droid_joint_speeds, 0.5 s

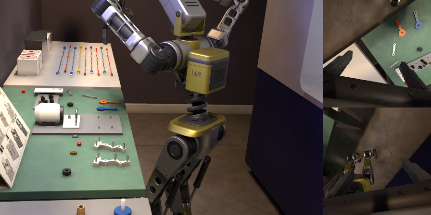R joints 5 129 29 115 -40 99 -143, 283 -288 1227, 0 0 -100, 0 -100 0, 110. L joints 128 11 -108 75 -52 91 -121, 448 19 1173, 0 0 -100, 0 100 0, 110. Torso joints 430. Base. Camera -911 1497 1547, 55 -77 -33, -80 -60 7

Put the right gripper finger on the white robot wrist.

[0.00, 0.00, 0.00, 0.00, 0.00, 0.00, 0.00, 0.00, 0.00, 0.00, 0.00, 0.00, 0.00, 0.00, 0.00, 0.00, 0.000, 0.004, 0.002, 0.647]
